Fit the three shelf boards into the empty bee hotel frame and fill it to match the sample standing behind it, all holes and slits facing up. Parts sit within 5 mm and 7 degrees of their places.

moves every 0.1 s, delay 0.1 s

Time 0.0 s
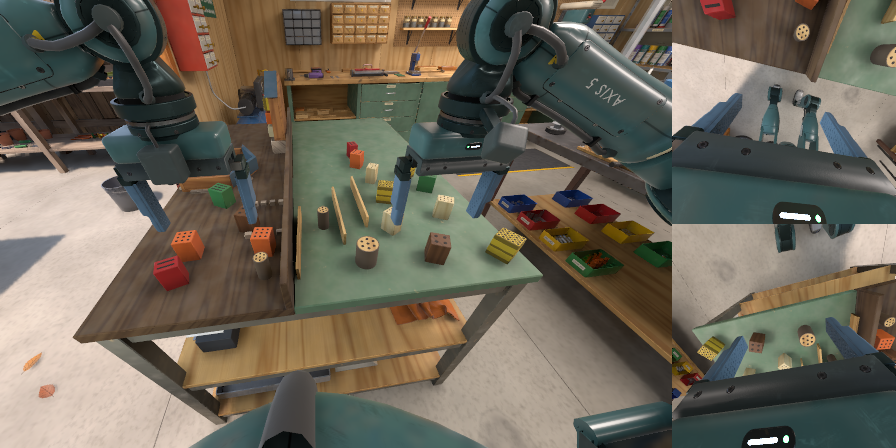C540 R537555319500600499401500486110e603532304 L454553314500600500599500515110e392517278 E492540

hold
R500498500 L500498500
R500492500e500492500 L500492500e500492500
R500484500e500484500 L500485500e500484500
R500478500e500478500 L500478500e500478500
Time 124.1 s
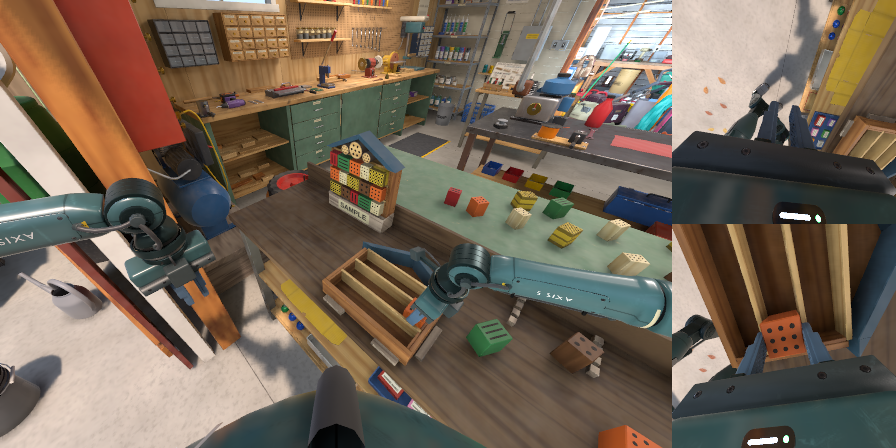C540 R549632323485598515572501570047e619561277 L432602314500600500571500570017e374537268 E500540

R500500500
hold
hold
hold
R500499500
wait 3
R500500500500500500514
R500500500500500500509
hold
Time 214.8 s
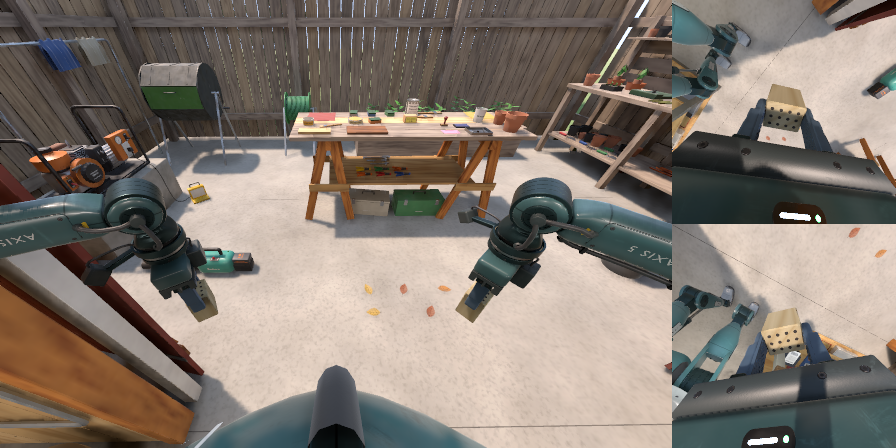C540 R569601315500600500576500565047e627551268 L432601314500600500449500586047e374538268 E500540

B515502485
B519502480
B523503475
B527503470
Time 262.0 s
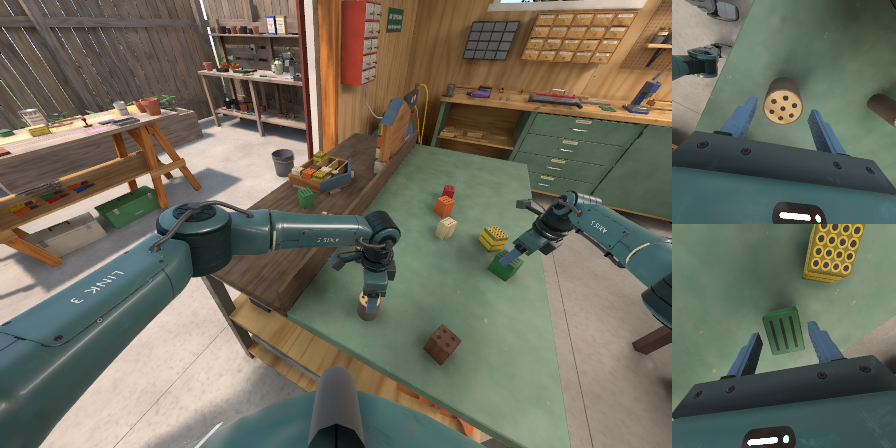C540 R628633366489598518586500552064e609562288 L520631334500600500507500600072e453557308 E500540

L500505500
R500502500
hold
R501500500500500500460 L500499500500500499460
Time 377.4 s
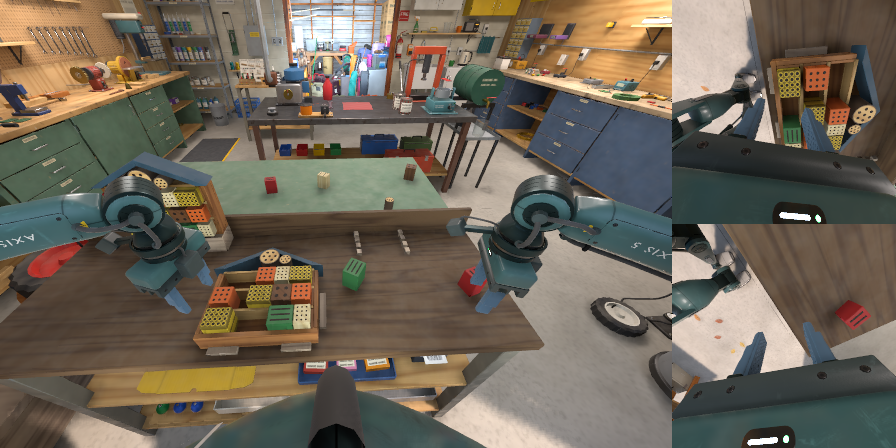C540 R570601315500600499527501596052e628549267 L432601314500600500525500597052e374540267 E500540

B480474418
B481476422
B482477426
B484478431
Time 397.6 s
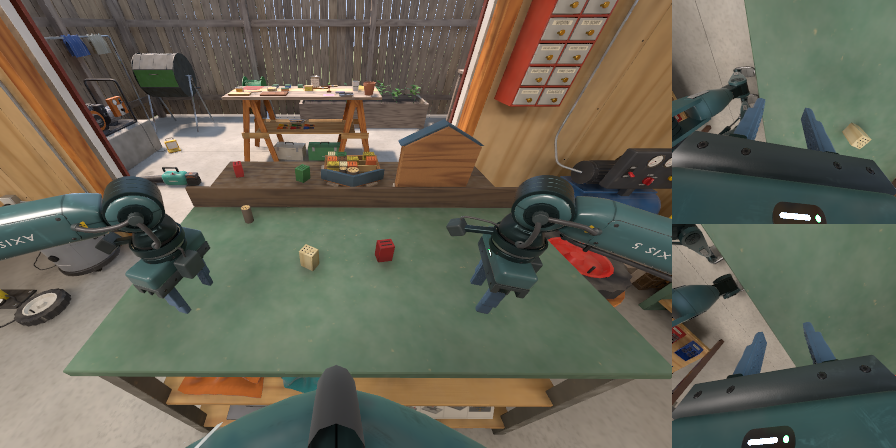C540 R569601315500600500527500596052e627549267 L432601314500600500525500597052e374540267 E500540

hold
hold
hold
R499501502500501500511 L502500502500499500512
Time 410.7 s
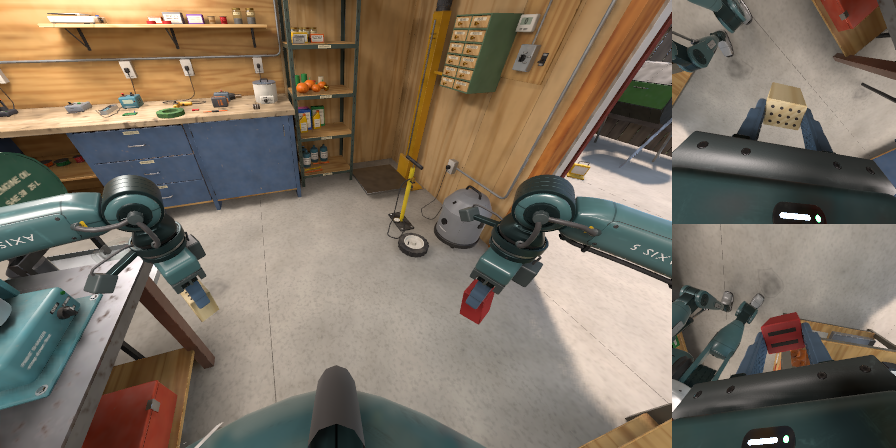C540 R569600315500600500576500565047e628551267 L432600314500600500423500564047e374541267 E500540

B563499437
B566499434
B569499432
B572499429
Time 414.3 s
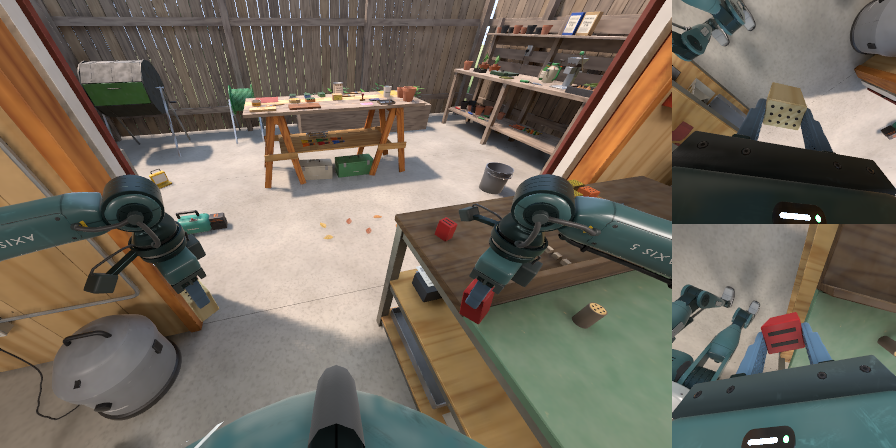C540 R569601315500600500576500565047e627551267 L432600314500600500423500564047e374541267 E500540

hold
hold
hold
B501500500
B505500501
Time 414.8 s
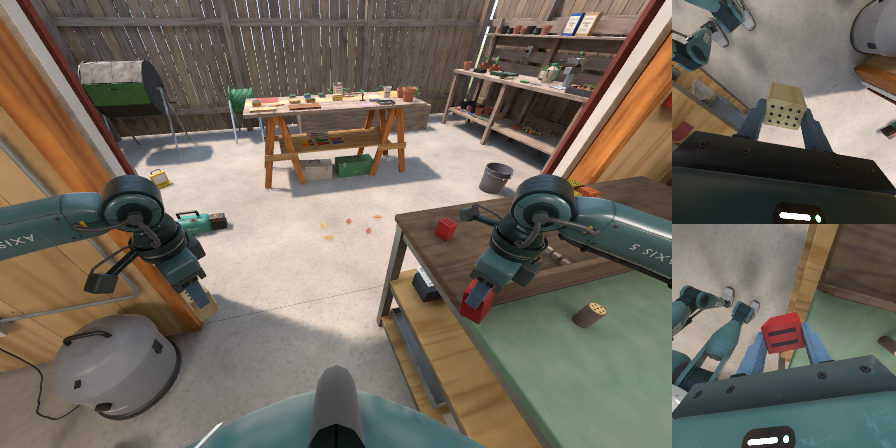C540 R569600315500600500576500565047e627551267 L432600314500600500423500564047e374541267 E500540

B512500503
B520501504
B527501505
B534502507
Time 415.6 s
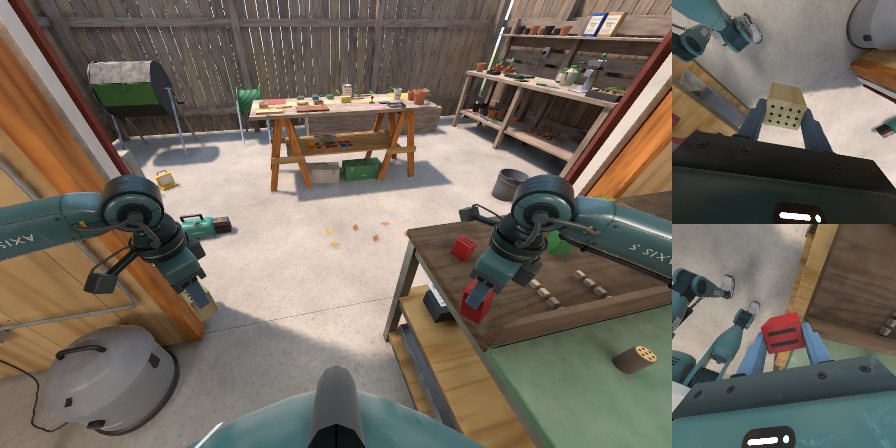C540 R569600315500600500576500565047e627551267 L432600314500600501423500564047e374541267 E500540

B560503512
B564503514
B567503514
B570503515
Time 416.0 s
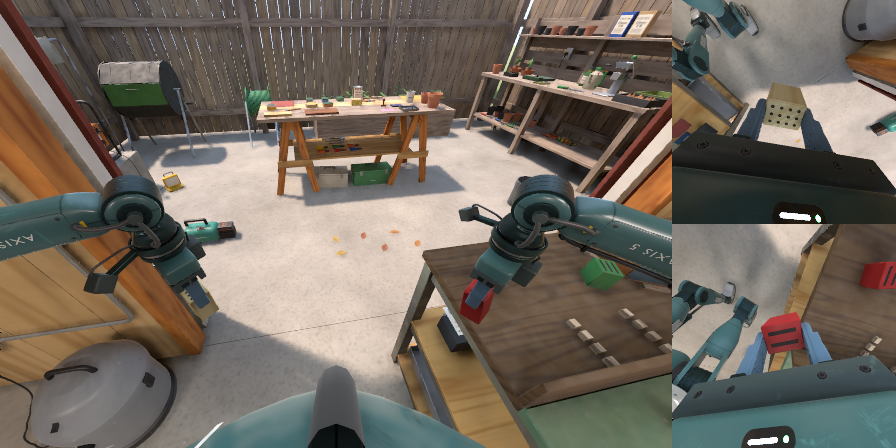C540 R569600315500600500576500565047e627551267 L432600314500600500423500564047e374541267 E500540

B573503515
B574504516
B576504516
B575504516
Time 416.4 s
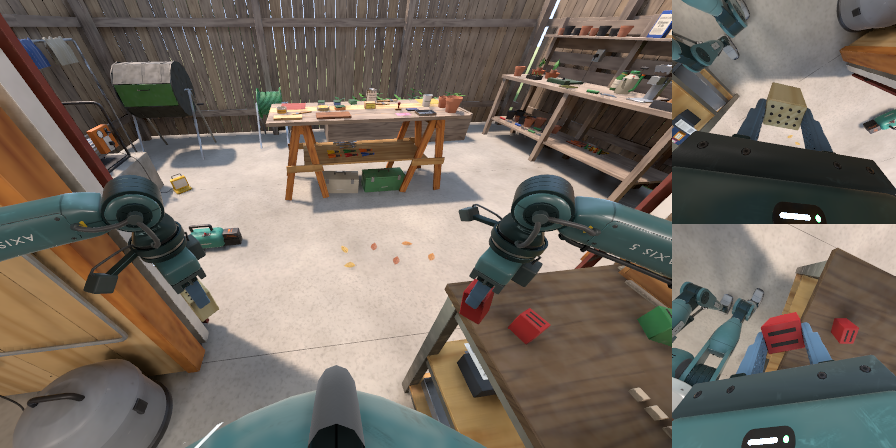C540 R569600315500600500576500565047e627551267 L432600314500600500423500564047e374541267 E500540

B574503515
B574503515
B572503515
B569503515
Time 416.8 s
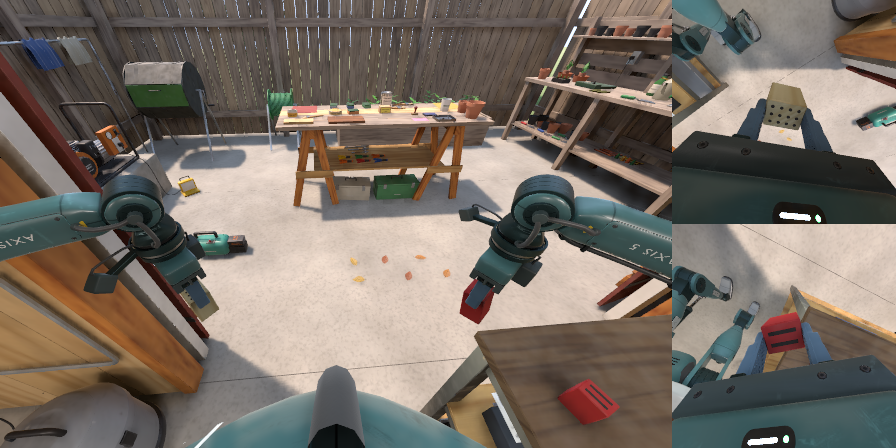C540 R569601315500600500576500565047e627551267 L432600314500600500423500564047e374541267 E500540

B566503514
B562503513
B558503512
B554503511
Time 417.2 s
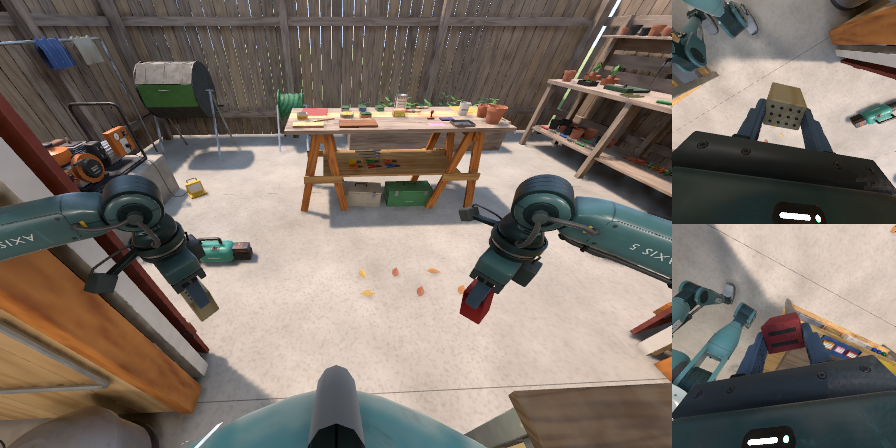C540 R569600315500600500576500565047e627551267 L432600314500600500423500564047e374541267 E500540

B549502510
B542502509
B536501508
B530501506
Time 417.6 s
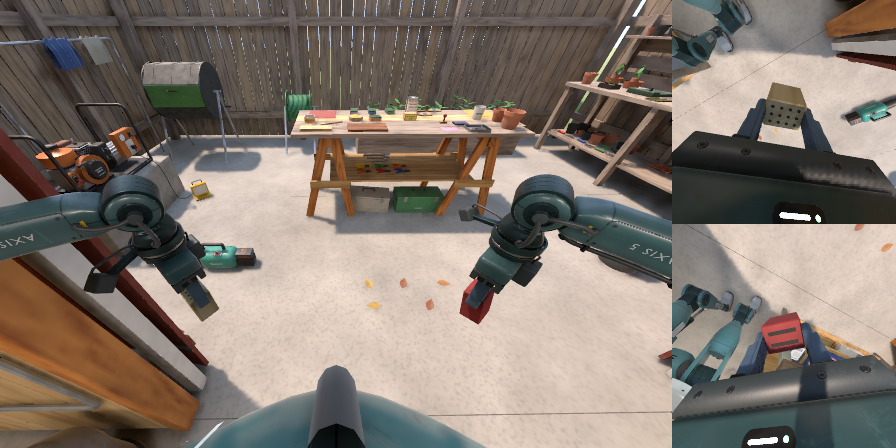C540 R569600315500600500576500565047e627551267 L432600314500600500423500564047e374541267 E500540

B523501504
B516501503
B509500502
hold
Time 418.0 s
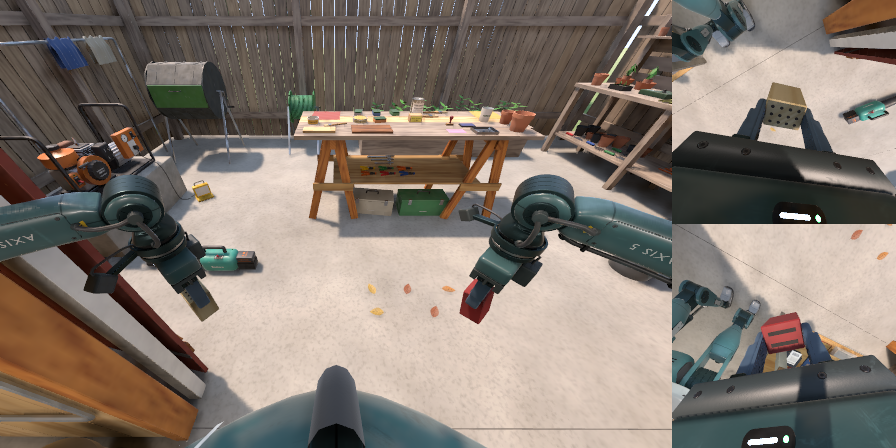C540 R569600315500600500576500565047e627551267 L432600314500600500423500564047e374541267 E500540

B503500497
B507501492
B512502487
B516502483
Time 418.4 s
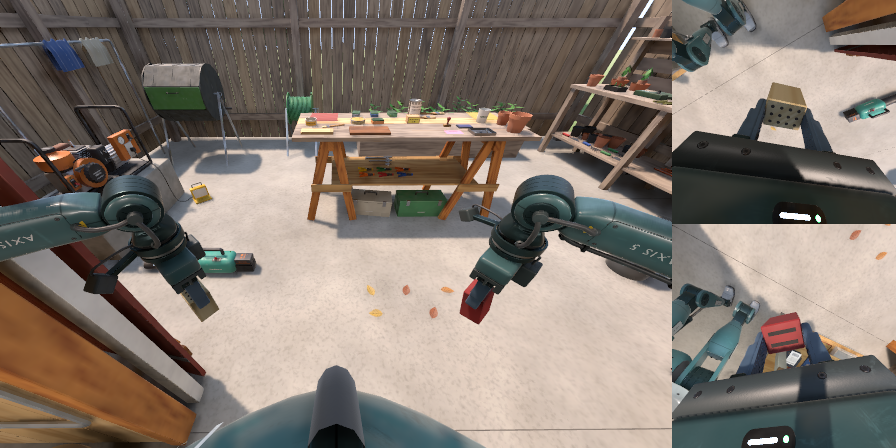C540 R569600315500600500576500565047e627551267 L432600314500600501423500564047e374541267 E500540

B520502478
B524503474
B528504469
B532504465
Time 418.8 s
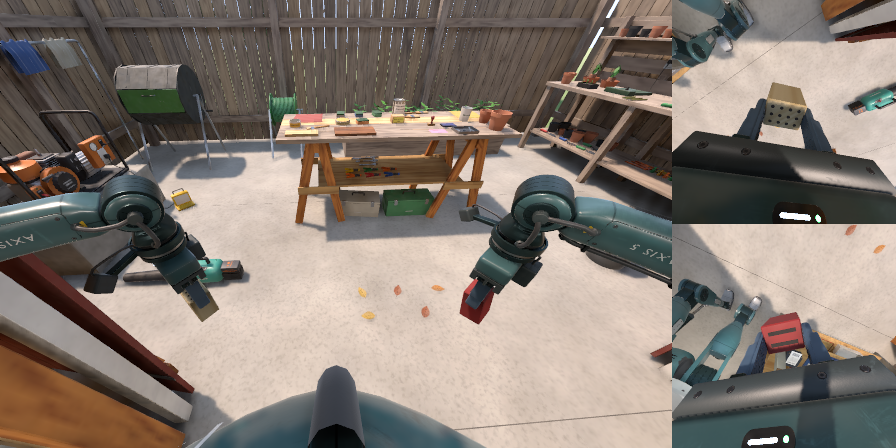C540 R569600315500600500576500565047e627551267 L432600314500600501423500564047e374541267 E500540

B536503461
B540504457
B543504454
B546505449
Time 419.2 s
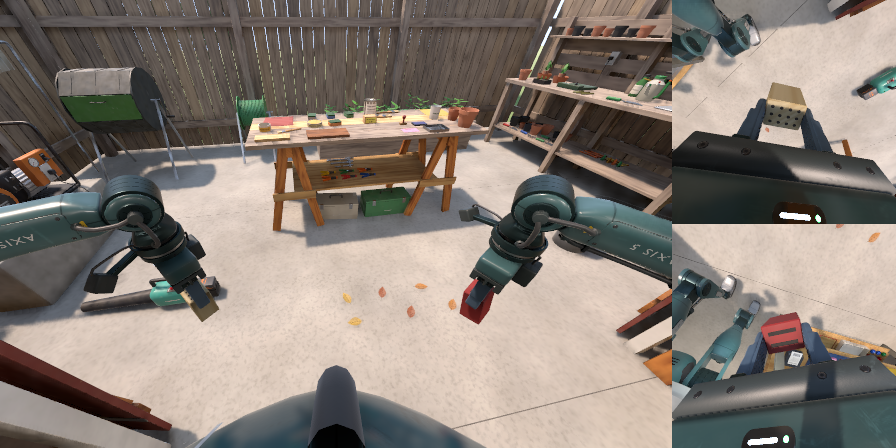C540 R569600315500600500576500565047e627551267 L432600314500600500423500564047e374541267 E500540

B549504446
B553505442
B556505439
B558505436
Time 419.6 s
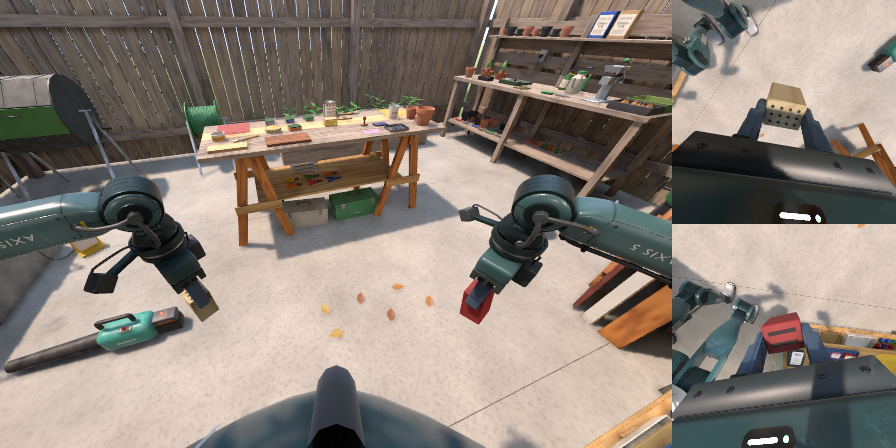C540 R569600315500600500576500565047e627551267 L432600314500600500423500564047e374541267 E500540

B561504433
B564504431
B566505428
B569505425
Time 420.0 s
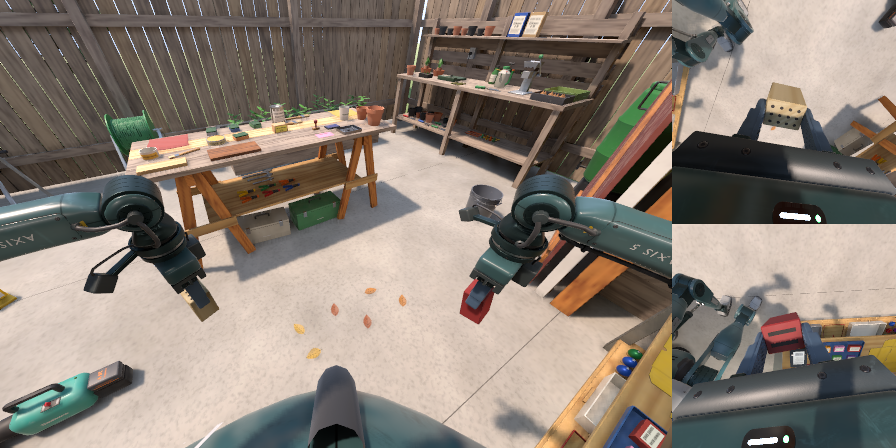C540 R569600315500600500576500565047e627551267 L432600314500600500423500564047e374541267 E500540

B570505423
B572505421
B573505420
B576505417
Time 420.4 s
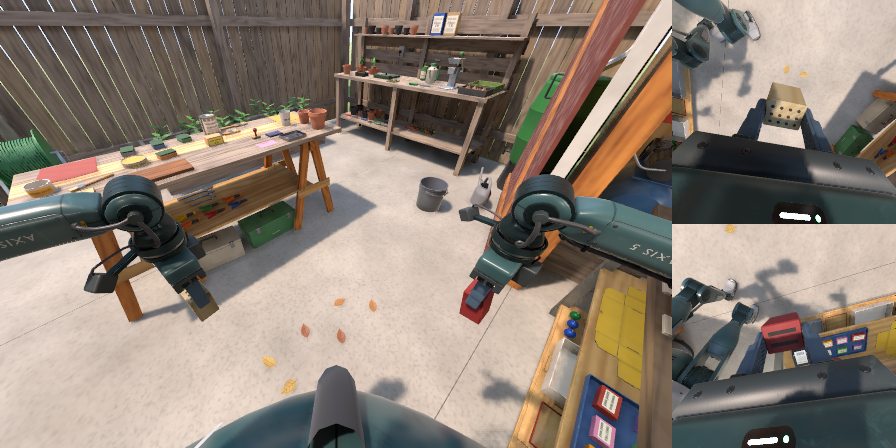C540 R569600315500600500576500565047e627551268 L432600314500600501423500564047e374541268 E500540

B576505418
B577505417
B577505416
B578505415
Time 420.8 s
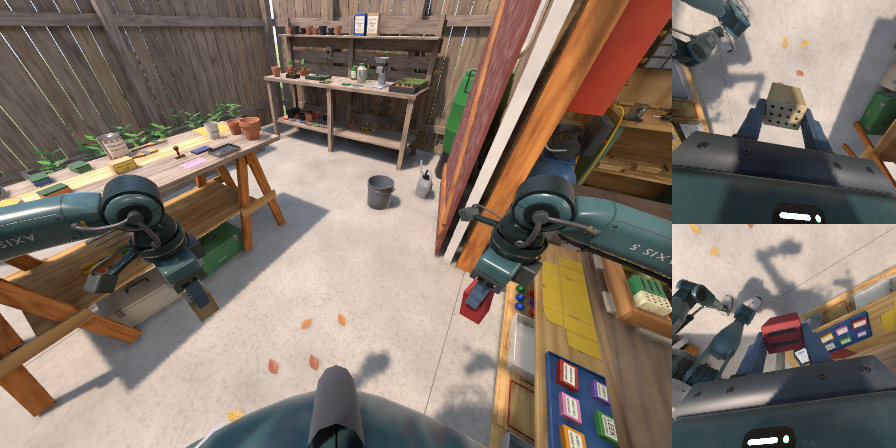C540 R569600315500600500576500565047e628551267 L432600314500600500423500564047e374541267 E500540

B579505413
B578505414
B578505414
B578505415
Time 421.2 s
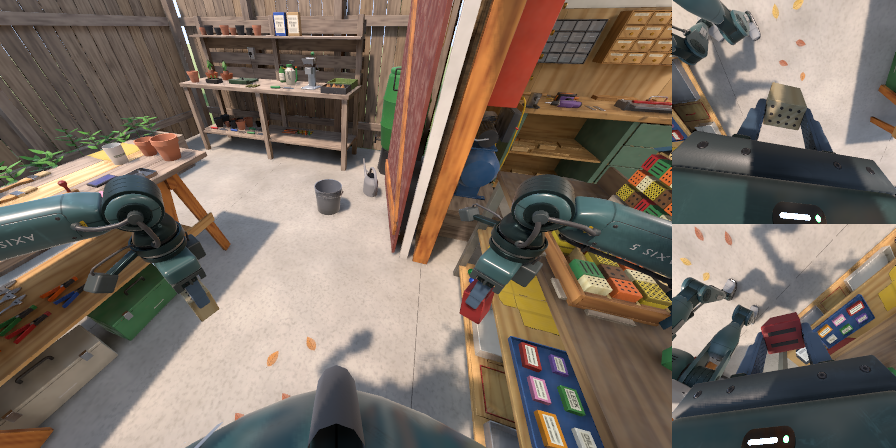C540 R569600315500600500576500565047e627551267 L432600314500600500423500564047e374541267 E500540

B577505416
B576505417
B575505418
B574505420
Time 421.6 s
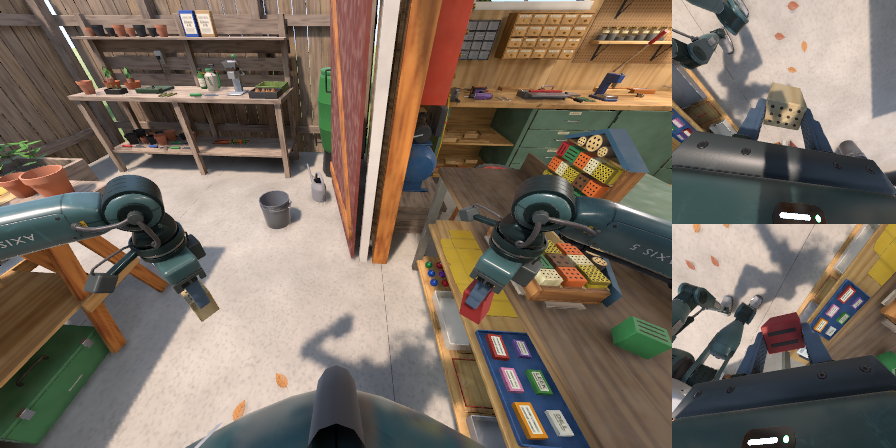C540 R569600315500600500576500565047e627551267 L432600314500600500423500564047e374541267 E500540

B572505421
B571505422
B569505425
B567505428
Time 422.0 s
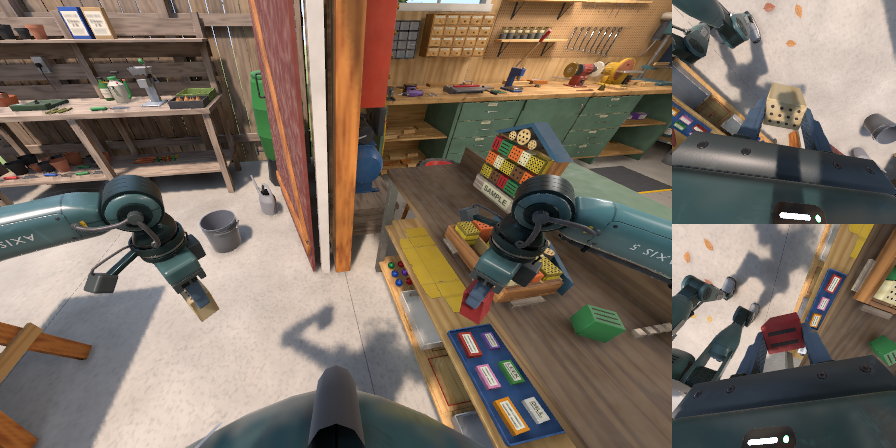C540 R569600315500600500576500565047e627551267 L432600314500600500423500564047e374541267 E500540

B565505429
B562504432
B558504436
B556505439
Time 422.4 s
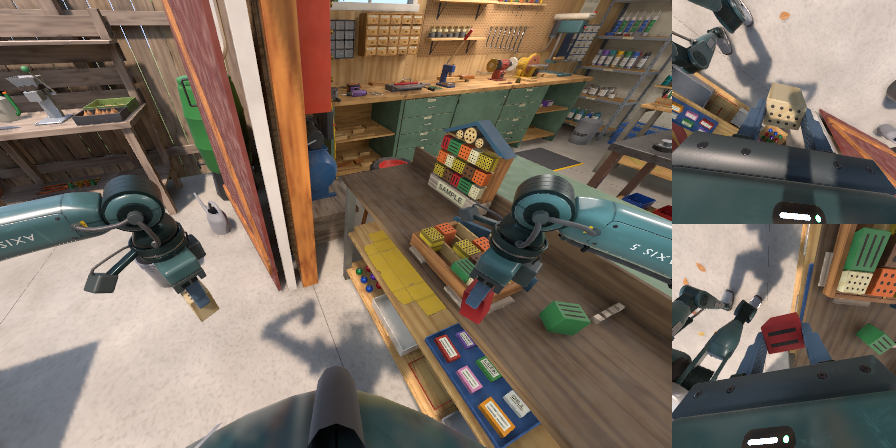C540 R569600315500600500576500565047e627551267 L432600314500600500423500564047e374541267 E500540

B553505442
B551505445
B547504449
B543504453
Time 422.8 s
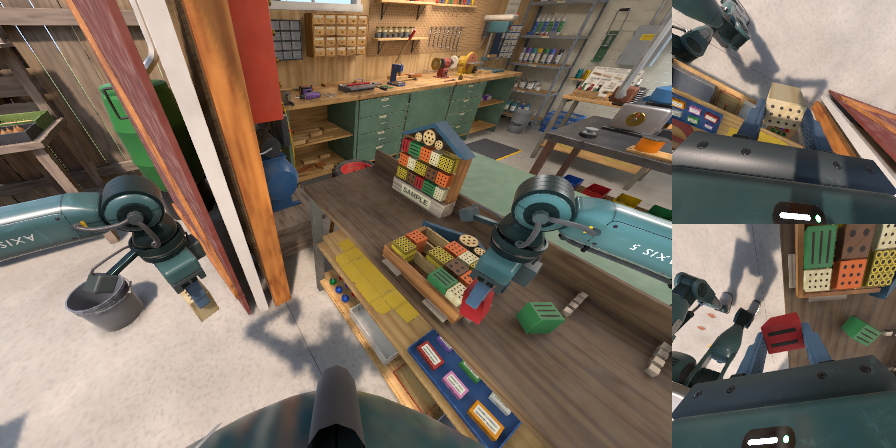C540 R569600315500600500576500565047e627551267 L432600314500600500423500564047e374541267 E500540

B539504457
B536504461
B532504464
B528503468
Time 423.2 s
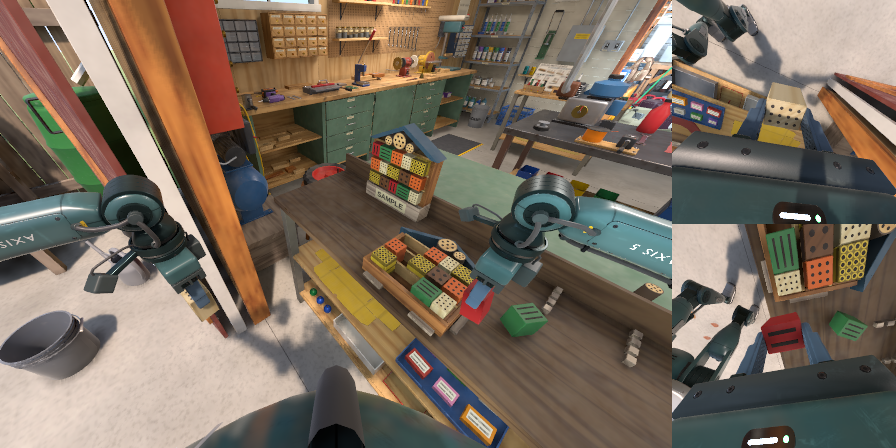C540 R569600315500600500576500565047e627551267 L432600314500600500423500564047e374541267 E500540

B524503473
B521502478
B517502482
B512502487
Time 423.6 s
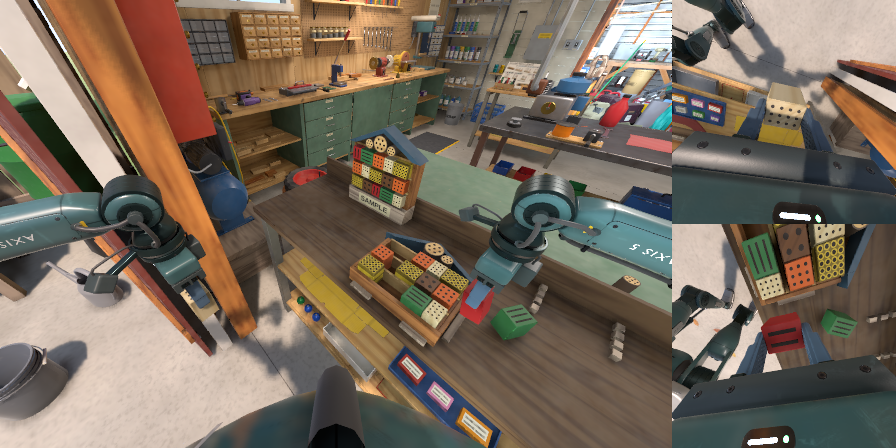C540 R569600315500600500576500565047e627551267 L432600314500600500423500564047e374541267 E500540

B508502491
B504501495
hold
hold
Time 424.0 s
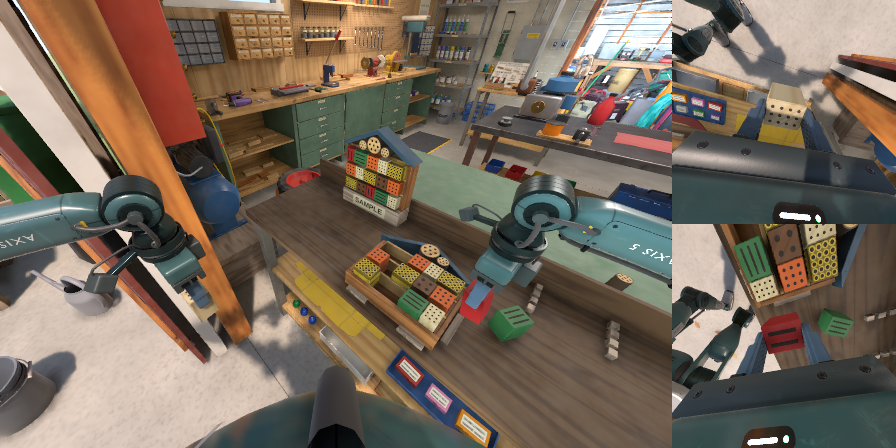C540 R569600315500600500576500565047e627551267 L432600314500600500423500564047e374541267 E500540

hold
hold
hold
B501500498
B504502490
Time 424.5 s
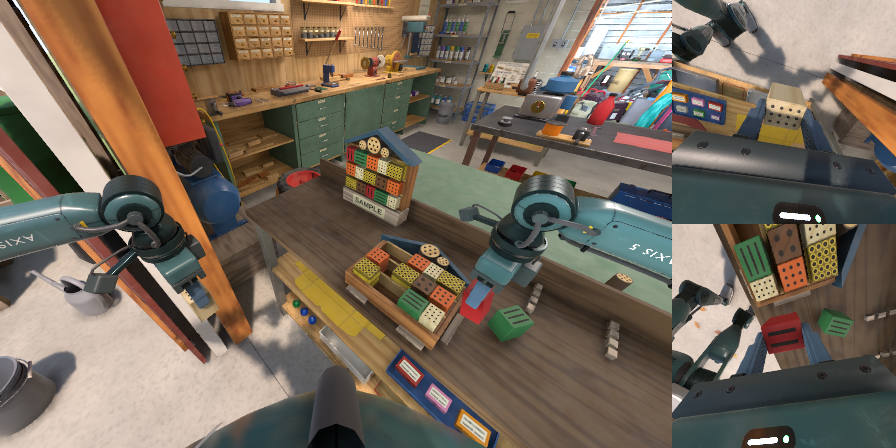C540 R569600315500600500576500565047e627551267 L432600314500600500423500564047e374541267 E500540

B509506477
B515510462
B521513448
B526515438
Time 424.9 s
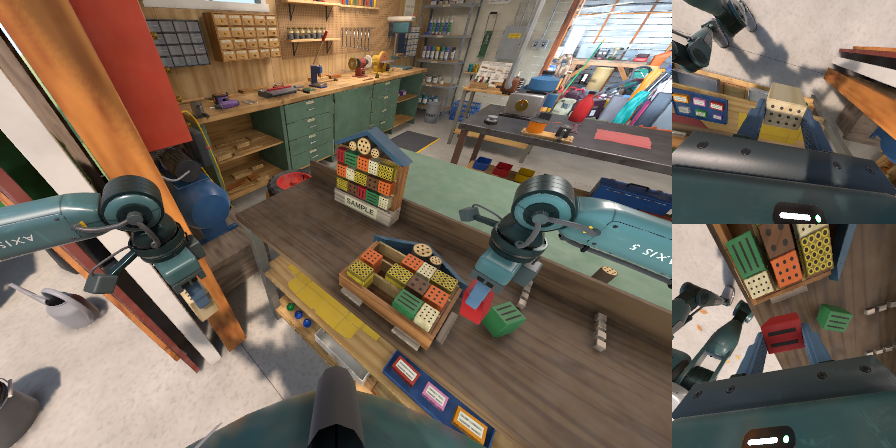C540 R569600315500600500576500565047e628551266 L432600314500600501423500564047e374541271 E500540

B530516430
B531517425
B532517423
B531517426
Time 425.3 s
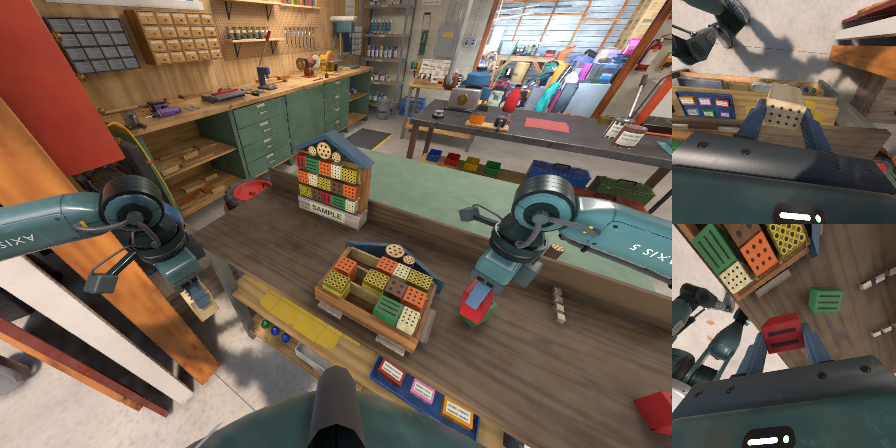C540 R569600315500600500576500565047e628551265 L432600314500600500423500564047e375541273 E500540

B528515432
B524514439
B520511451
B514509465
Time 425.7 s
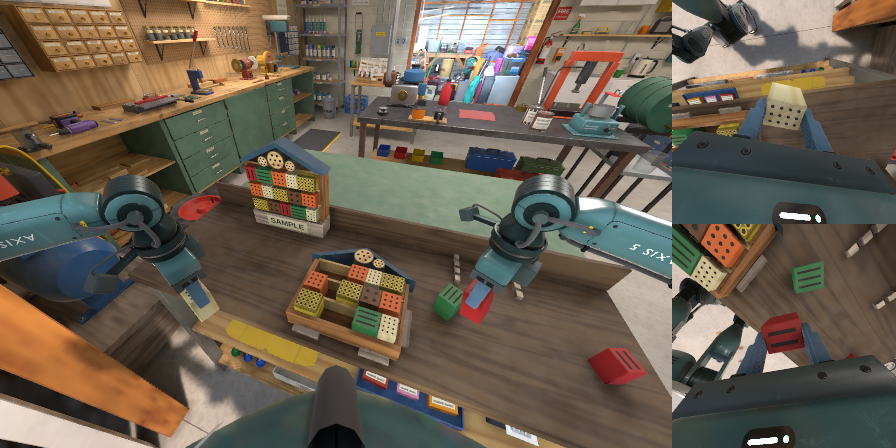C540 R569600315500600500576500565047e627551266 L432600314500600500423500564047e374541270 E500540

B508505479
hold
hold
hold
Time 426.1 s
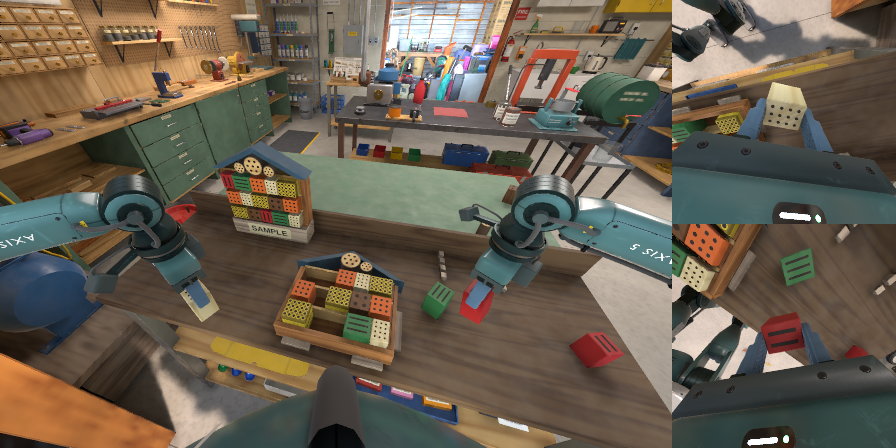C540 R569600315500600500576500565047e627551267 L432600314500600500423500564047e374541267 E500540

hold
hold
hold
R486501500501496501500e495499508 Le500495500
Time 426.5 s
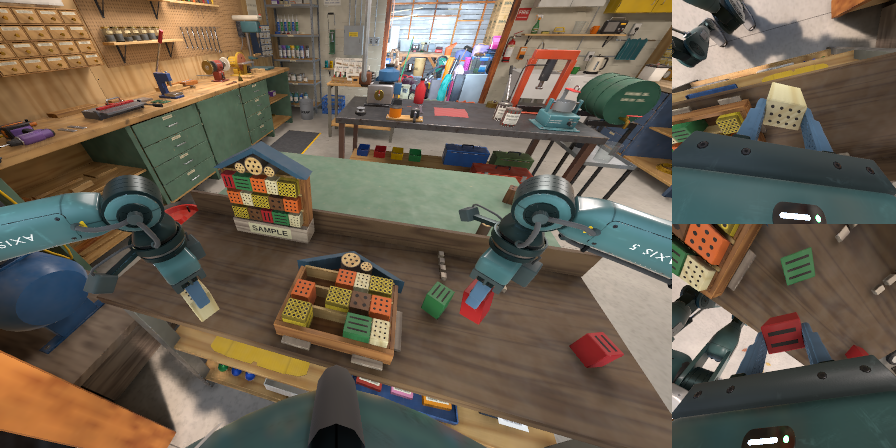C540 R569600315500600500576500565047e627551267 L432600314500600500423500564047e374541267 E500540

R470502501502492502500
R457503501503489502500
R451504502503488503500
R448503502503487503500
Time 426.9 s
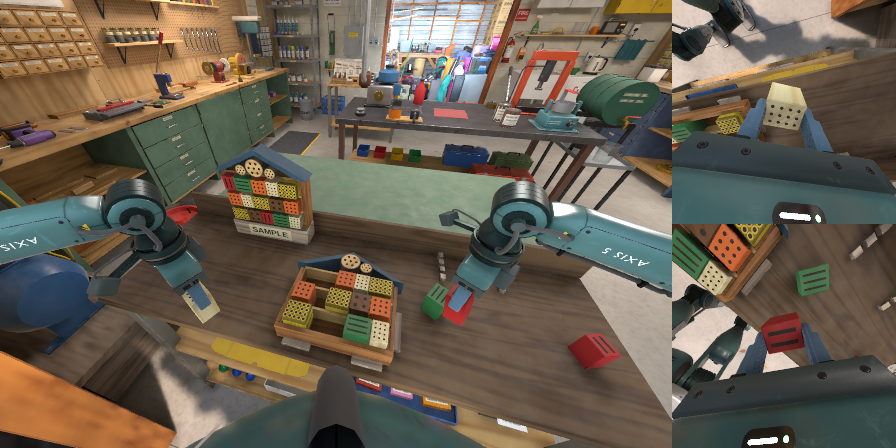C540 R556603315497600503568500573047e621556277 L432602314500600500423500564047e374541267 E500540

R448503502504487504500
R449503502504487504500
R449503501503487504500
R447503502503487503500
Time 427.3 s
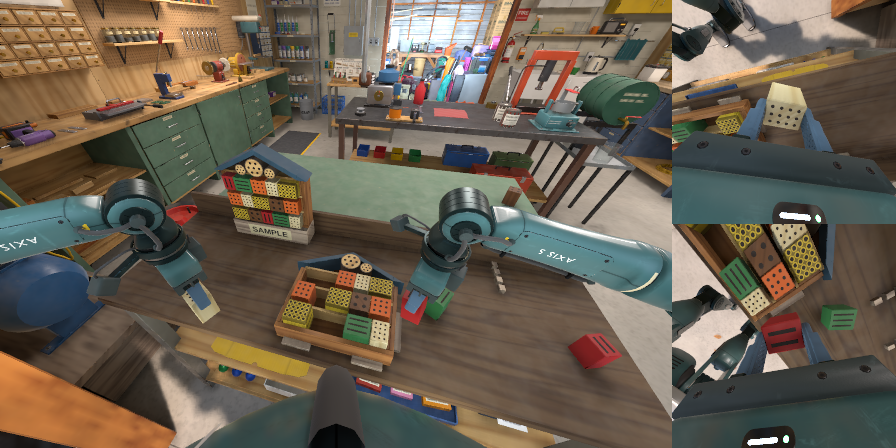C540 R534604316491599506553499585047e608561290 L432602314500600500423500564047e374541267 E500540

R447503502504487503500
R448503501504487504500
R451503501503487504500
R457505501503488503500
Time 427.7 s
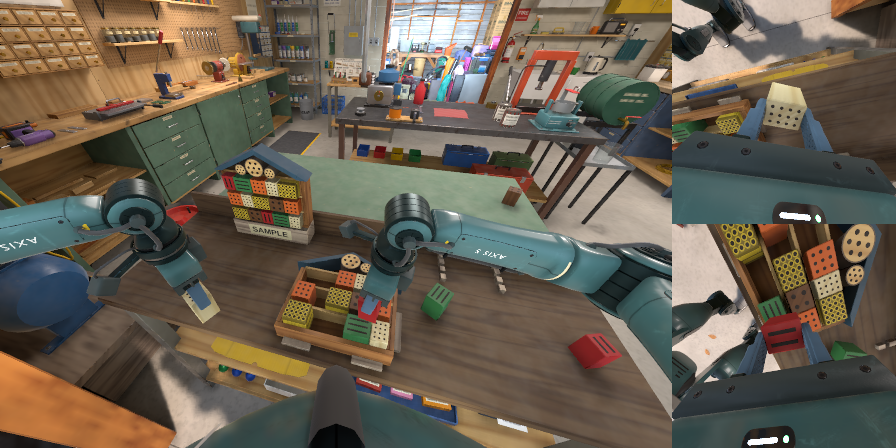C540 R512606316485598509536497593047e591564299 L432602314500600500423500564047e374541267 E500540

R467509501503490503500
R477517500502494502500
R486524500
R494526500
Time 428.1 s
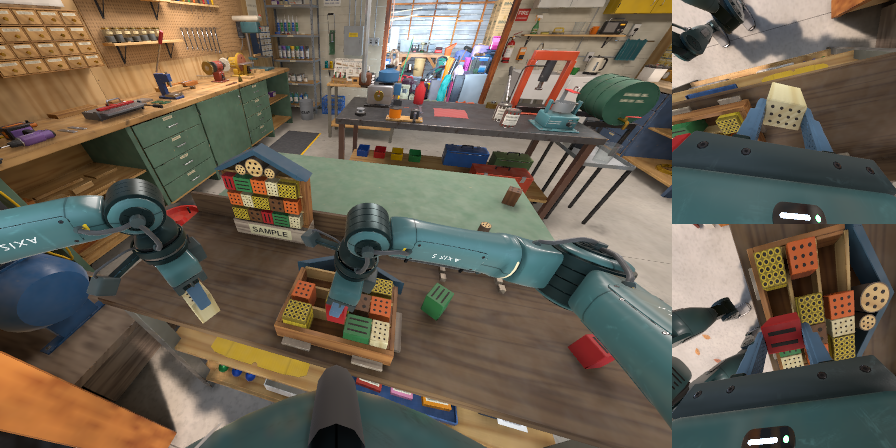C540 R500611316481598510524495597047e583568301 L432602314500600500423500564047e374541267 E500540

R499523500
R501514500
R501505500
hold
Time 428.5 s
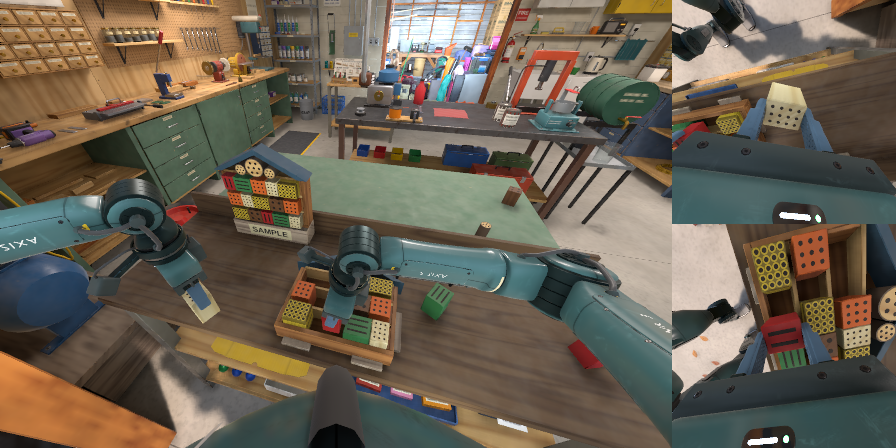C540 R499619316481598510524495597047e583571300 L432602314500600500423500564047e374541267 E500540

hold
R501501500
R503502500
R504503499500501500500
R504503499
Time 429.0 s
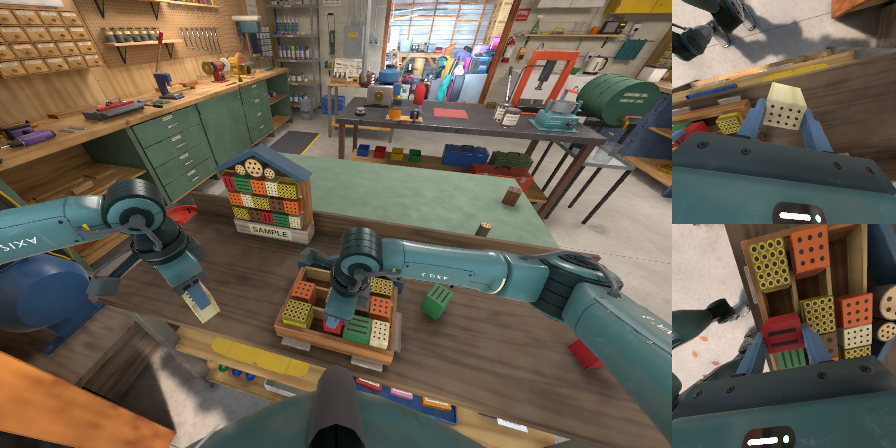C540 R500620316481598510525495597047e584571300 L432602314500600500423500564047e374541267 E500540

R502504499
R501505499
R500504498
R500504498
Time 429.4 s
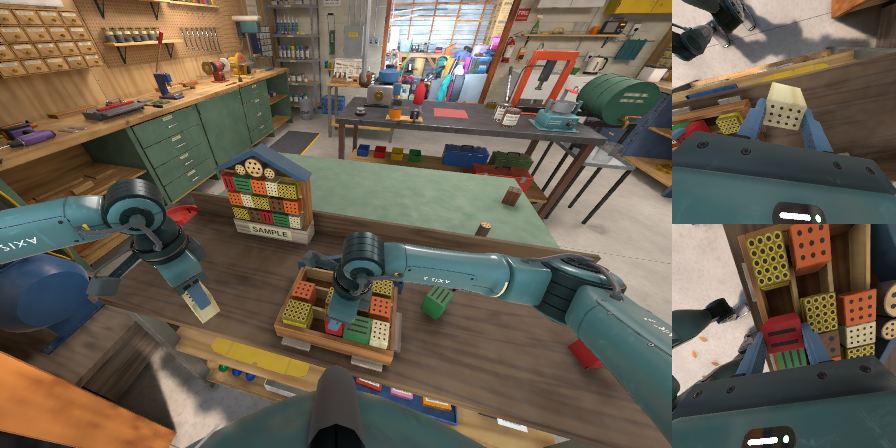C540 R500622316481598510525495597047e585572299 L432602314500600500423500564047e374541267 E500540

R500504499499500501500
R500505500
R500506500
R501506499499500500500
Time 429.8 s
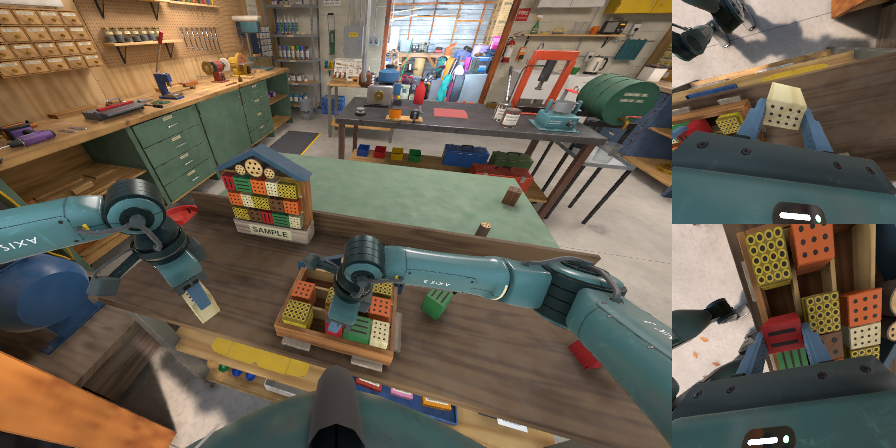C540 R500624315480598509525496597047e585573298 L432602314500600500423500564047e374541267 E500540

R501505499
R501506499498500500500
R501506499
R501506499
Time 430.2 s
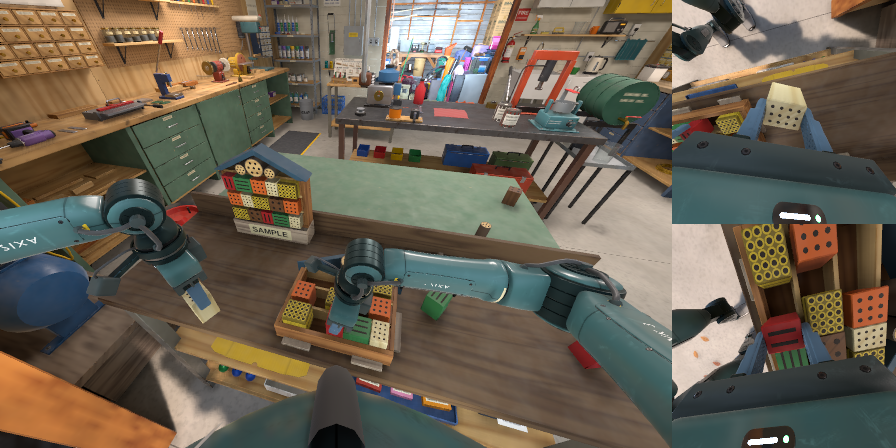C540 R501626316480598508525497597047e585574298 L432602314500600500423500564047e374541267 E500540

R500506499
R500507499
R500506500499500501500
R500506500498500501500
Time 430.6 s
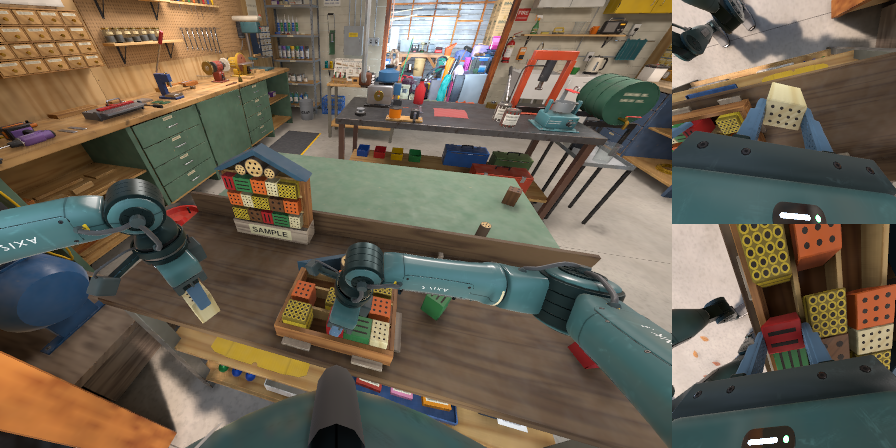C540 R501629316480598508525497597047e586575297 L432602314500600500423500564047e374541267 E500540

R500506500497500501500
R500505500
R500505500498500501500
R500506500
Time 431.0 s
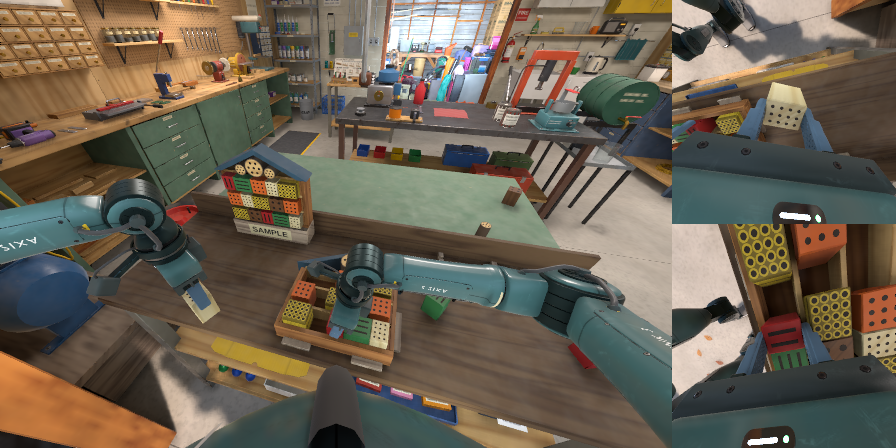C540 R501631316479598505525501597047e586576297 L432602314500600500423500564047e374541267 E500540

R500505500
R500502500499500500500
hold
hold
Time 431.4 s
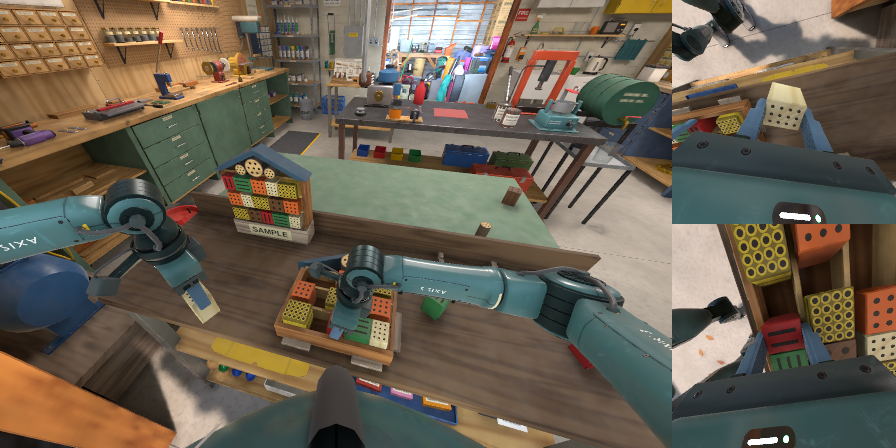C540 R501632316479598504525502597047e586577296 L432602314500600500423500564047e374541267 E500540

hold
R499501499500500500514
R499501499500500500505
hold
hold
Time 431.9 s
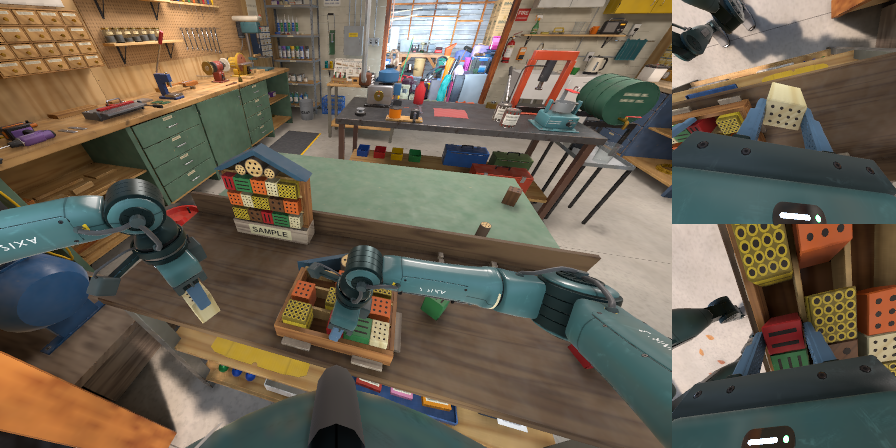C540 R501632316479598504525502597052e585577296 L432602314500600500423500564047e374541267 E500540

hold
R500499500
R500492500
R500484500
R501475500
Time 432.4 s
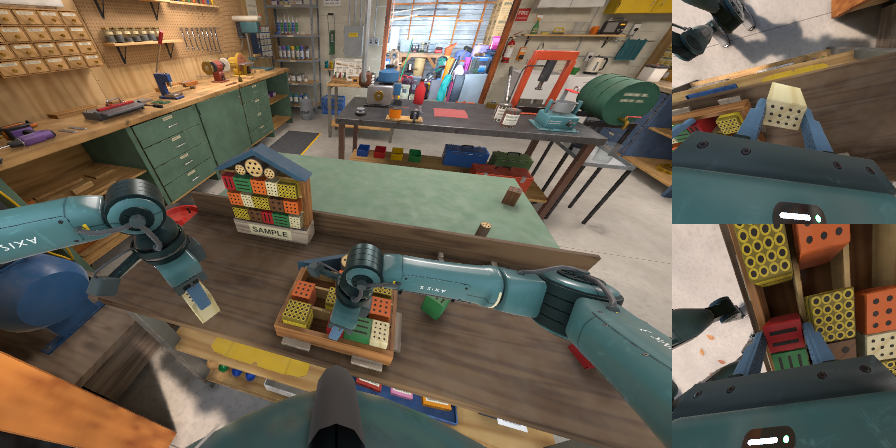C540 R501629316479598503525502597052e586576297 L432602314500600500423500564047e374541267 E500540

R502469500500500500512 L502500501500501500500
R508471502500497499500 L512501504500507500500
R515479504500494499500 L523501508500513500500
R525489507500489498500 L530502510500516500500
